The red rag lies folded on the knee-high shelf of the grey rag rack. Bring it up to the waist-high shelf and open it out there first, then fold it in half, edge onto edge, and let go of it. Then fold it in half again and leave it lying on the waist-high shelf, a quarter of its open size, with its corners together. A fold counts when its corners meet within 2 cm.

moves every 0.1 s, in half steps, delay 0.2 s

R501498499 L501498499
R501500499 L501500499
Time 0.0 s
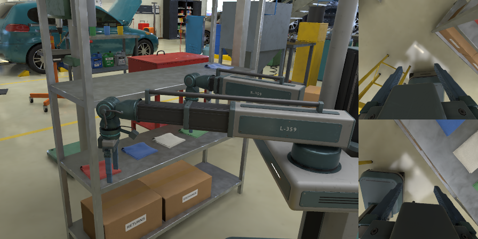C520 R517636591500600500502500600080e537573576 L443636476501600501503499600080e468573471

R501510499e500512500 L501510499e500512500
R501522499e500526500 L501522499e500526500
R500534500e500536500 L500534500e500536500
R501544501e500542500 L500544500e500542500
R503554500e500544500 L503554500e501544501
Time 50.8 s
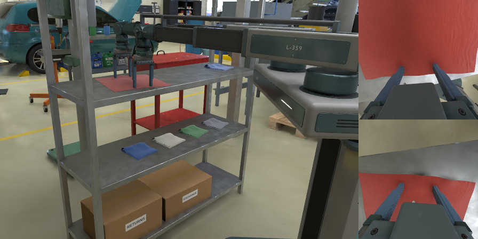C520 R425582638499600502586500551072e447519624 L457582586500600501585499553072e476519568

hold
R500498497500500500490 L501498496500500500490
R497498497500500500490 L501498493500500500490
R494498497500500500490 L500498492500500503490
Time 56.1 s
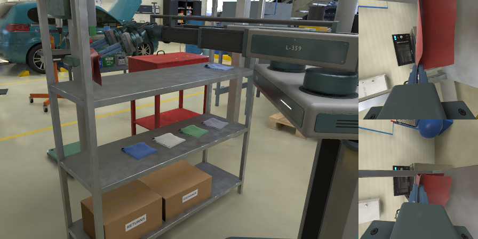C520 R390548615420544460540590520002e460519625 L417548558419544460540590519002e487519565

R589588541524500451500 L587590539524498451500
R596590545529500444500 L596592542527498446500
R600588549531500439500 L600590546530500440500
R599574547530500440500 L599576547530500440500
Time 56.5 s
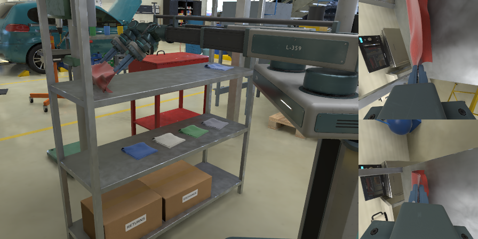C520 R407567624441576471568566533002e464519627 L435567567441575471567566534002e490519566

R573544534522500457500 L573546534522500457500
R541518518512500479523 L541518518511500477523
R519502507505498491500 L519504507505500491500
R509498503503498497532 L509498503503500497532
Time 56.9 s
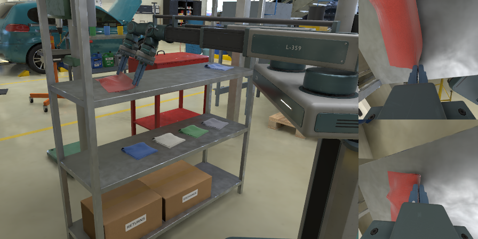C520 R423578632468593484584536541002e463519626 L451578575468593484584536541002e489519566

R509496503501500499500 L508496500
R514494505 L514496503
R531492513499500501500 L531494513499500501500
R547490520497500506500 L547492523499502504500
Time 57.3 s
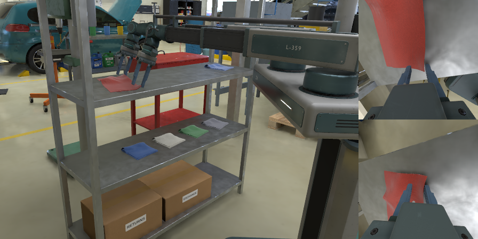C520 R425579633470594485584534542034e464519627 L453579576469594485584534542034e490519566

R547482517496496516500 L544484523503508517500
R537472505493488527495 L529474519506516528495
R524464495501480534500 L514464514508524535500
R514462491512476537492 L502458510508532535492
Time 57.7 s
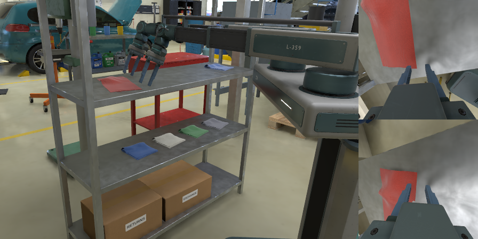C520 R434576636460590481578544544034e478519632 L461576581458590489582543537034e504519568

R504470484528472532500 L487462505502536527500
R498478482540468527496 L476472499496538518491
R491484478550464523500 L463480495492538514500
R487482476556462520500 L457482492489538512497
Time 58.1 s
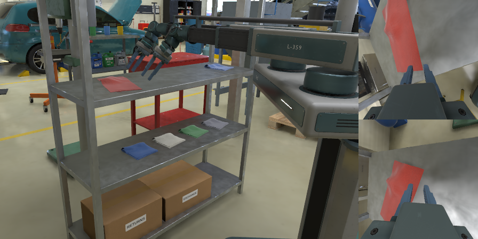C520 R435571634443581486554550567023e489519626 L459569583440580504579559517024e513519560

R484482473558462517500 L455484492486538512500
R484480473558462514494 L455486490486538512497
R485482475558462509500 L459488491486538509500
R488484475557464504497 L460490492486540509496
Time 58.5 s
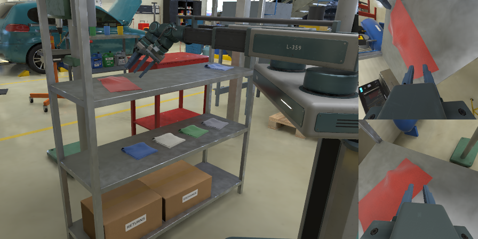C520 R431567629435576502526519595017e492519612 L449567581436575515575566488018e506519553

R490486476555468500500 L463492495490540507500
R491486478556470496485 L463494492494540506486
R491488478559470490500 L466494492497542503500
R491490478559472485500 L467496494499544501500
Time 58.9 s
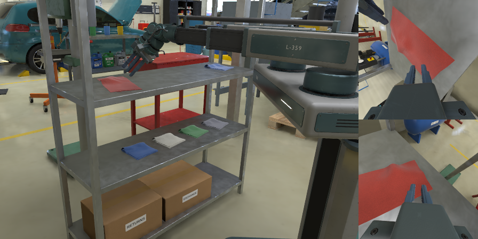C520 R429565624433572517500477597000e491519599 L440566580439574528564567462000e497519545

R490490479558474480500 L469494495503544500500
R491490480559474476500 L469492495506546500500
R491488480557474472500 L467486494508548500500
R493488482555476469500 L469482495511546500500
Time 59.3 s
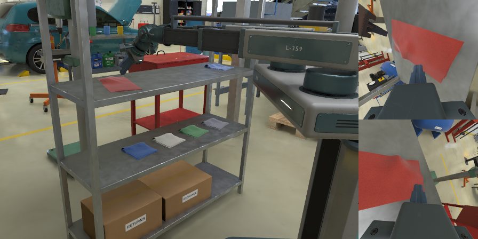C520 R426564620439570536475440576000e487519586 L432565579451573548548568445000e484519534

R495488485542482474500 L479482496510536501500
R497490489529490481500 L486482497509526503500
R501492496515496490500
R501494499 L501494499503504500500
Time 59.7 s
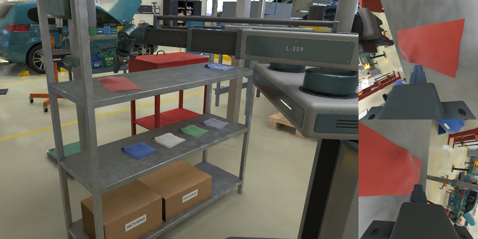C520 R424562617446568550452427548000e481519576 L426562579466568565531573439000e470519525

hold
L501496499500500500500
R501496499499498501500 L501496499500498500500
R503496500499490501500 L508498500499490499500
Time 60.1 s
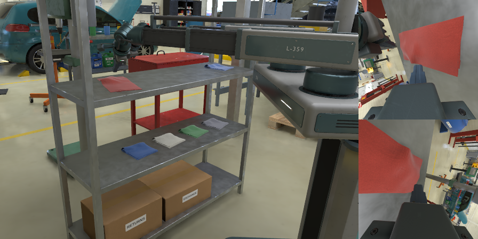C520 R424562617447568551451426547000e481519575 L426562579467568566530574439000e469519524

R504496504500480500500 L517500502497478500500
R506498511499466499500 L527500509497462500500
R506498514499456499500 L534498511497450500500
R506494517500450500500 L537494513501444501500
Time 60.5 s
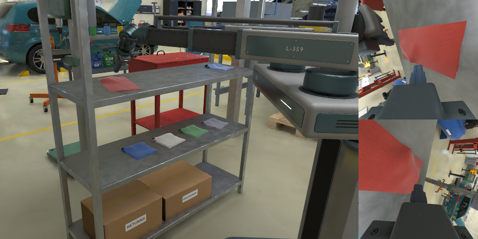C520 R425563618440568542444427539000e485519581 L429563580458569559540572444000e478519529

R505492515501448501500 L537488513504444501500
R505494515501448501500 L537488513506444503500
R505494515501450501500 L537490513504444501500
R505494515501448501500 L537494513501442501500
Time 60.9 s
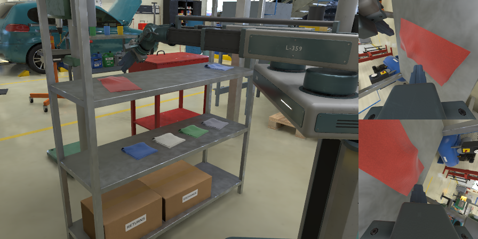C520 R425562622429568517434427516000e491519597 L437562583437568538558574466000e496519542

R505496513500450500500 L534498511500444500500
R504496510500460500500 L527496507500456500500
R504494504500474500500 L520496502500470500500
R503494500500486500500 L511496500500484500500
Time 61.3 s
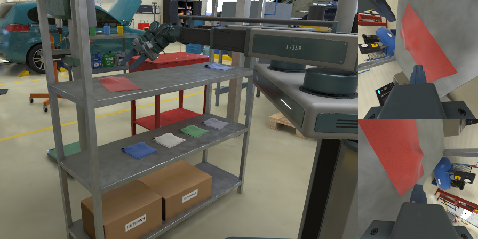C520 R426562626427568492433426493000e491519614 L444562586427567511567574490000e507519559

hold
hold
hold
R503500497 L501500499
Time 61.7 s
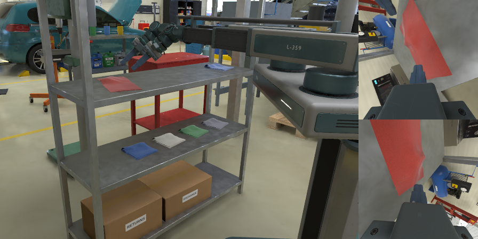C520 R426562626427568488433426489000e491519617 L445562586426567506567574495000e508519562

R503512497e500516500 L501514499e499516501
R501530499e499532501 L503530497e499532501
R501544499e496542502 L503544497e497542503
R501548499e496544502 L501548499e494544503
R503544497e497544500 L501546499e497544503
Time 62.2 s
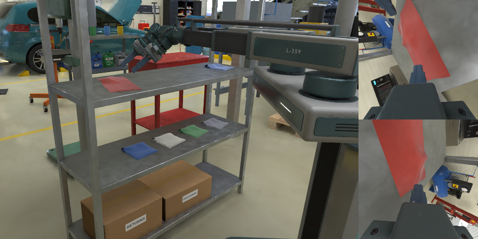C520 R426567626428568488433427489000e491526617 L445567586427568506567574495000e508526562

R503536497e501544501 L501536499e501544501
R501520499e501528501 L503522497e501528501
L503504497
hold
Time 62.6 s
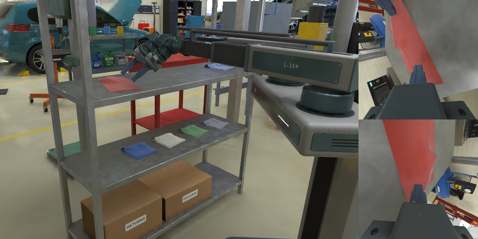C520 R426577626428568488433427489000e491534617 L445577586426567506567574495000e508534562

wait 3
R503496497
R503498497 L501498499
L501500499
R501500499 L501502499
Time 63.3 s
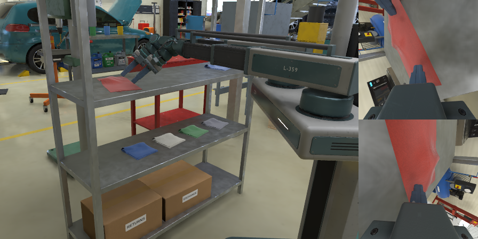C520 R426577626428568488433427489000e491534617 L445577586427568506567574495000e508534562

R501502499 L501502499
R501502499 L501502499
R503504497 L503504497
R503504497 L503506497
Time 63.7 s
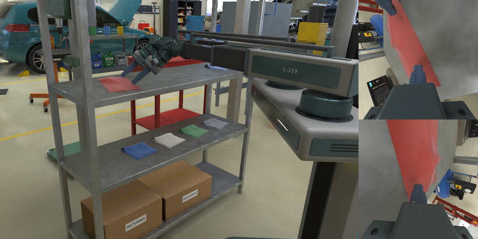C520 R426579626428568488433426489000e491536617 L445578586426567506567574495000e508536562

R501504499 L501506499
R501504499 L501506499
R501506499 L501506499
R501496499e499498501 L501496499e500498500
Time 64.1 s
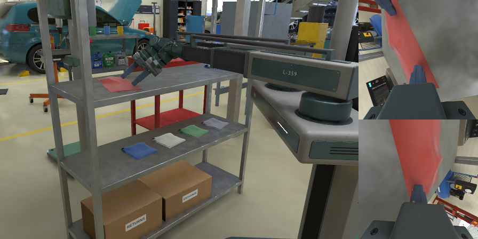C520 R426580626427567488433426489000e491538617 L445580586427568506567574495000e508538562

hold
hold
hold
hold
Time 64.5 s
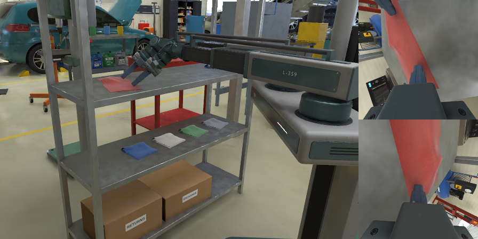C520 R426580626427568488433426489000e491537618 L445580586427568506567574495000e508537563

hold
hold
R503498497 L501498499
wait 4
R500500497 L501500499
hold
hold
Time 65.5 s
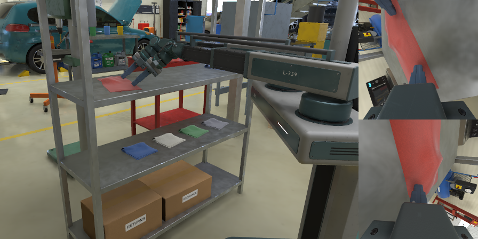C520 R426580626427567488433426489000e491538617 L445580586427568506567574495000e508538562

hold
hold
L501500499
R501498496500500500500 L503502497499500499500
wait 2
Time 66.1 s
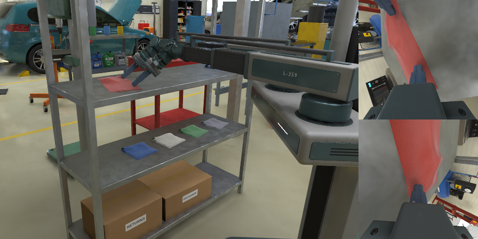C520 R426580626427567488434426489000e491538617 L445581586427568506568574494000e508538563

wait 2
R486498486500496500500 L490500487
R468498472500492500500 L477500475501498499500
R450500460500488500500 L465500467501496499500
R441500455500484500500 L461500463500494500500
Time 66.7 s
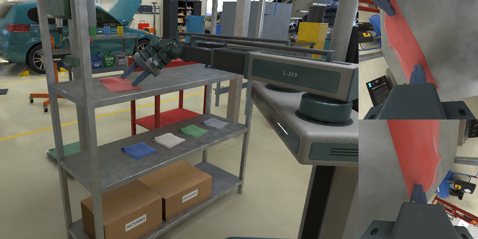C520 R424580624427567486434426488000e488538616 L444581585427568506568574494000e506538561

R430498446500478500500 L457500461499492499500
R421498441500474500500 L451500459499492499500
R414500434501472499500 L445500456501490499500
R412498433501472499500 L441500452501486499500
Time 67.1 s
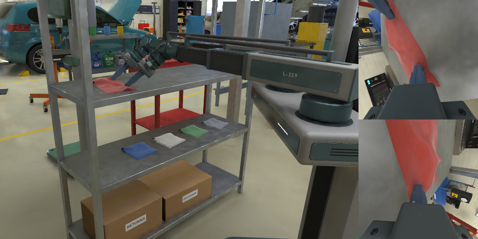C520 R411580614430567477436426479000e473538614 L436581578426568502568574497000e498538557

R415498430500478500500 L437500445499484499500
R419498428500486500500 L434500439499484499500
R428498431 L434500434500484500500
R431500434 L432500432500482500500
